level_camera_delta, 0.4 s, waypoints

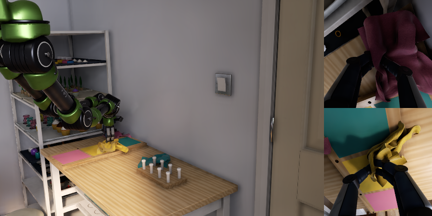R -305 541 1681, 0 100 -1, 48 0 -88, 0, tips 0 -14 148, 12 -3 142, -12 -2 143. L -351 583 1933, -11 98 14, 99 10 4, 0, tips 0 7 145, 12 -3 145, -12 -3 146. Base. Camera 1383, -1 21 98, 100 3 0

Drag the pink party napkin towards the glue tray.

R501504512501500499500t500541473i500483491m500483489 L500500500t500483492i500510495m500511494 B500500500
